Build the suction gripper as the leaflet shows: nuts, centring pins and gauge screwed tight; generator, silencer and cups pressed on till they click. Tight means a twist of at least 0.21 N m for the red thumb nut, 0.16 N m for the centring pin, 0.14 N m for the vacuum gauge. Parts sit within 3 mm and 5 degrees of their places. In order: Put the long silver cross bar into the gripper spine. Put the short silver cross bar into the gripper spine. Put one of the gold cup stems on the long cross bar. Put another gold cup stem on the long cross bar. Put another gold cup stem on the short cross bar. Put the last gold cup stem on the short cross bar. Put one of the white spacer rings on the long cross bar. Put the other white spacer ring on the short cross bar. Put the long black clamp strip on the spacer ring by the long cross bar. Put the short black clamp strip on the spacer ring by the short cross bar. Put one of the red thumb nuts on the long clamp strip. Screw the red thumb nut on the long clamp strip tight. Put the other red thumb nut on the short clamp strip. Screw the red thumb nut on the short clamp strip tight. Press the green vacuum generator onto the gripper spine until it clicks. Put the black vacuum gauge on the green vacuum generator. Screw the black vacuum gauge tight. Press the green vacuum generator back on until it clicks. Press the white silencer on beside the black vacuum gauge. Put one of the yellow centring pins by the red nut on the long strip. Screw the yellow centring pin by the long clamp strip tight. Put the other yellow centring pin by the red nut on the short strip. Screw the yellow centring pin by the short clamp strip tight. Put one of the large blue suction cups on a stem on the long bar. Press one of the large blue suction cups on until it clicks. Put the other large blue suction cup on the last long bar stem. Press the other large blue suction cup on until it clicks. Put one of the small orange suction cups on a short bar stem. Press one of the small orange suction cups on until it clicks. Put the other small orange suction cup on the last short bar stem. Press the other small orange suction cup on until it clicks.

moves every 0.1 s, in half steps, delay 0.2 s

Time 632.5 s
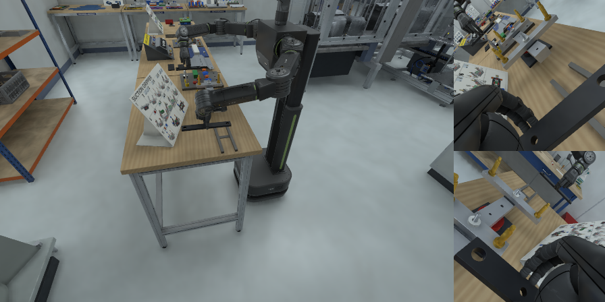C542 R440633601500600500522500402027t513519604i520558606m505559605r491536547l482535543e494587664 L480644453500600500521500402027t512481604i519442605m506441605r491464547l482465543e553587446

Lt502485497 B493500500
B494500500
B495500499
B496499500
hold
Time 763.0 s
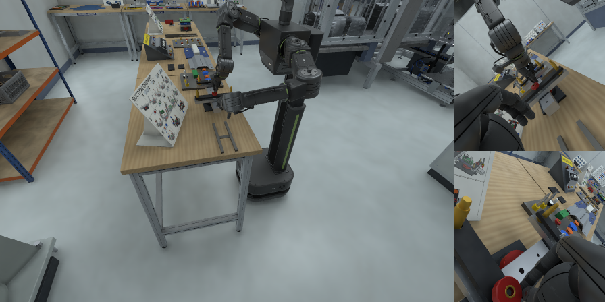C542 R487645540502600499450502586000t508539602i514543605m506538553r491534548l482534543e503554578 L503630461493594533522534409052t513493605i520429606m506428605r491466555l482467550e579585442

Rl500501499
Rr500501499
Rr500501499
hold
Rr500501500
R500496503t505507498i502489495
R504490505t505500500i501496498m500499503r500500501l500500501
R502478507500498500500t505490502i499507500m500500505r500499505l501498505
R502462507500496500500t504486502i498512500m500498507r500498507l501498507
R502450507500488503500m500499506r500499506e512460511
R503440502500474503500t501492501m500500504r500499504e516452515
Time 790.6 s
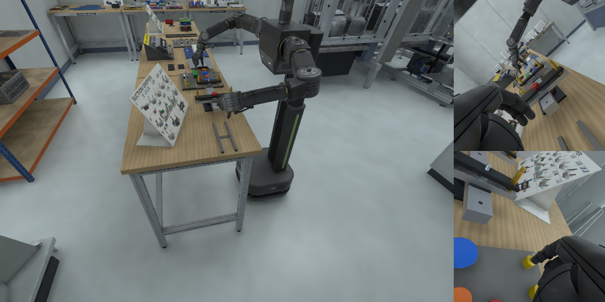C542 R453647639499600500453499412060t513490603i513589604m505536565r492534555l482533550e526581689 L503630461493594533522534409052t513493605i520429606m506428605r491466555l482467550e579585442

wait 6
Rt500502501i500498501
R500504500500504500500t500510501i500488502
R499512502498508499500t500515501i500483502
R498522503498512499500t500511501
R498530506500516500500i500490499
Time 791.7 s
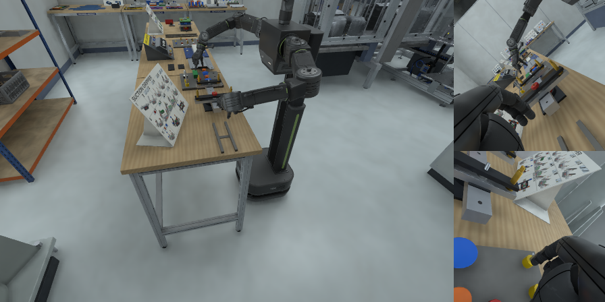C542 R453648639499600500452499412048t513496604i513579606m505537562r492534555l482533550e526581689 L503630461493594533522534409052t513493605i520429606m506428605r491466555l482467550e579585442

R498538506500520500500t500502499i500497500
R498542506500522500500t500502498i500497500
R498542506500522500500t500506499
R496538505500520500500t500502500i500492499
R496532505500516500500i500499500
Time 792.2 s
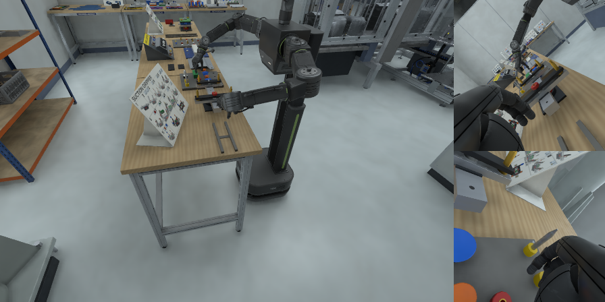C542 R452656640500600499440500420034t513506605i513569605m505537562r492534555l482533550e525582689 L503630461493594533522534409052t513493605i520429606m506428605r491466555l482467550e579585442

R496524505500512500500t499500500i500499500
Rt500503500i500503501
Ri500502500
hold
hold
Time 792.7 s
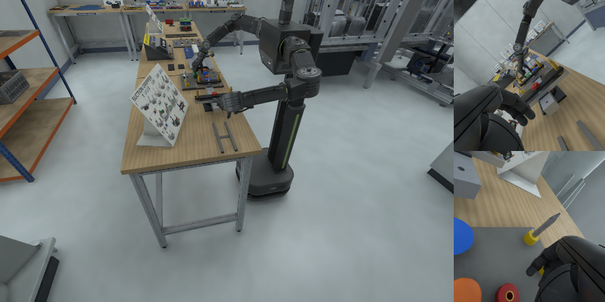C542 R451661640500600499433500426030t513509605i513568605m505537562r492534555l482533550e524583688 L503630461493594533522534409052t513493605i520429606m506428605r491466555l482467550e579585442

hold
R503502500i500499500
R503506500t500507499i500492499m500500499l500500499
R501510498t500501500i500498500m500500501l500499500
R500510500t500506500i500494500m500499500l501500500
R500512500t500499500i500503500m500500501l500500501
R502512501i500502500
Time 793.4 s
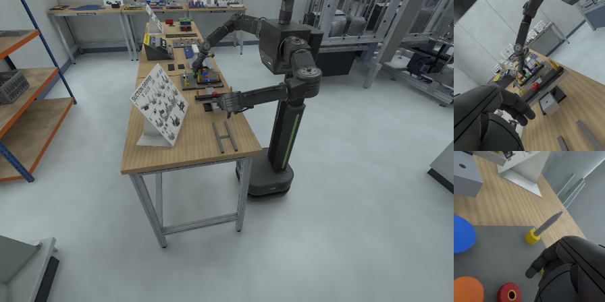C542 R451663640500600499433500425025t513513605i513565605m505536562r492534555l482532550e523583687 L503630461493594533522534409052t513493605i520429606m506428605r491466555l482467550e579585442

R502512501
R502512501502500501500
R502512501
R502514501
R503514500
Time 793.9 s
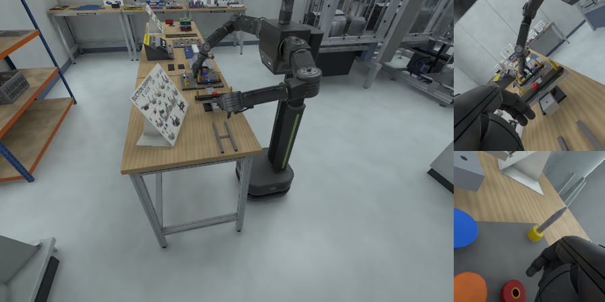C542 R450666640500600500433500425026t513512604i513566605m505537563r492534555l482533551e522584687 L503630461493594533522534409052t513493605i520429606m506428605r491466555l482467550e579585442

R501514498
R501512498
R500512500
R502510501
R502508501
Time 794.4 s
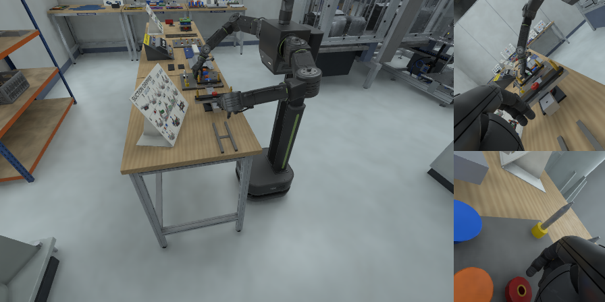C542 R450669640500600500433500425026t513512604i513566605m505537563r492534555l482533551e520585686 L503630461493594533522534409052t513493605i520429606m506428605r491466555l482467550e579585442

hold
hold
hold
R504496501t500502500i500498500
Rt500505500i500495500
R504496501
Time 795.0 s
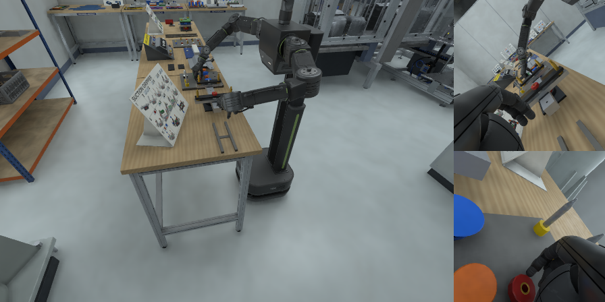C542 R450670640500600500433500425026t513512604i513566605m505537563r492534555l482533551e520585686 L503630461493594533522534409052t513493605i520429606m506428605r491466555l482467550e579585442

Rt500505500i500495500
Rt500504500i500496500
Rt500504500i500496500
Rt500504500i500496500
Rt500501500i500498500l500500499
Rt500506499i500494499m500500498r500500499
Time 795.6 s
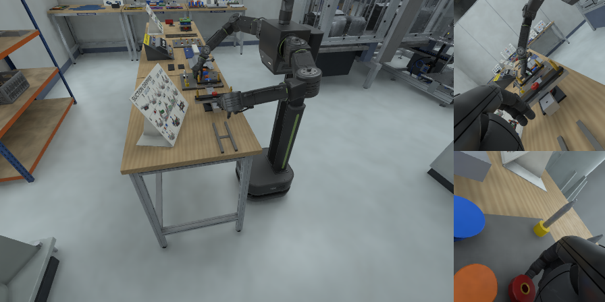C542 R451670640500600500433500425017t513519605i513559606m505537562r492534555l482533550e520585686 L503630461493594533522534409052t513493605i520429606m506428605r491466555l482467550e579585442

Rt501510497i501490497m500500497r500500497l501500498
Rl501500498
Rt501511498i502489498m500500497
Ri501489498m500500497r500500498l501500498
Rr500500498
Rm500500497r500500498l500500498
hold
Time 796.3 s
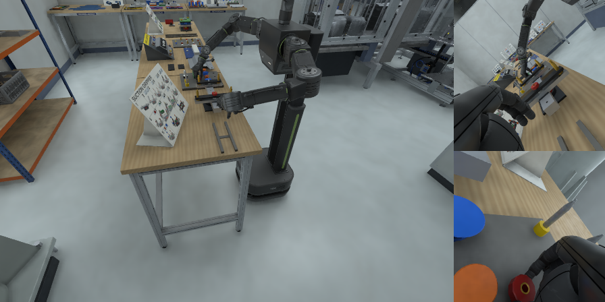C542 R451670640500600500433500425015t513520605i513558605m505537558r492534551l483533547e520585686 L503630461493594533522534409052t513493605i520429606m506428605r491466555l482467550e579585442

Rm500500497r500500498l500500498
R502496501
R502486501
R502474501m500501498r500501498l500501498
R503456500
R504442498
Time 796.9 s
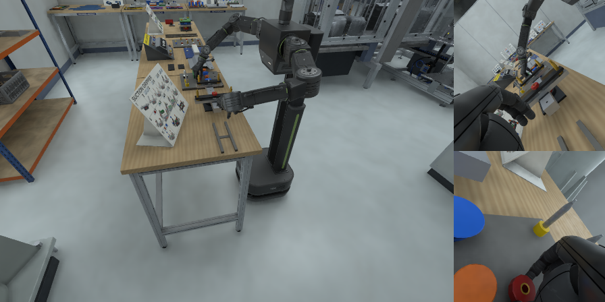C542 R450669640500600500433500426015t513520605i512558605m505537554r492534549l482533545e521584686 L503630461493594533522534409052t513493605i520429606m506428605r491466555l482467550e579585442

R506432492500496500500
R510426483500490500500t500511497r499501499l500501500
R518424466500482500500
R524426451500474500500
R531430436500466500500
